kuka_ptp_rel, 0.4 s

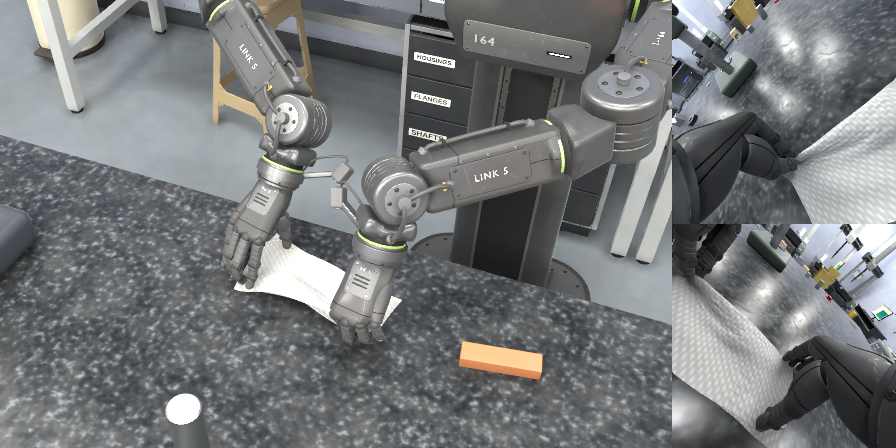R joints 104 51 -122 109 50 -59 87, 559 -242 13, 1 -1 -100, 97 -22 1, 76, tips 13 -5 105, 18 84 106, 4 83 105, -10 83 103, -24 84 88. L joints 88 -4 -97 50 72 -65 51, 632 -81 25, -17 3 -98, -97 15 18, 0, tips 13 -32 105, 18 -42 106, 4 -41 106, -11 -38 103, -23 -40 92. Torso joints 657. Camera 1239 143 836, -66 -27 -70, -38 93 0

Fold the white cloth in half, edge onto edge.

R: PTP_REL {A1 0.02, A2 0.45, A3 0.06, A4 1.02, A5 -0.47, A6 -0.42, A7 0.55}
R: GRIP(80.6)
R: SET_thumb({thumb_x -1.0, thumb_y 0.4, thumb_z 0.3})
R: SET_index({index_x -0.1, index_y -1.3, index_z 0.3})
R: SET_middle({middle_x 0.0, middle_y 3.4, middle_z -0.9})
R: SET_little({little_x 0.7, little_y 0.8, little_z -0.9})
L: PTP_REL {A1 0.03, A2 0.11, A3 -0.01, A4 0.22, A5 -0.04, A6 -0.02, A7 0.12}
